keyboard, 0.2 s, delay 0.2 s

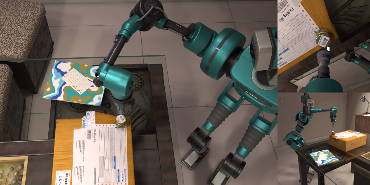R -19 942 515, 0 100 0, 32 0 95, 40. Camera 1158, 4 85 53, 100 -4 0

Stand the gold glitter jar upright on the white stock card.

> a1 f24
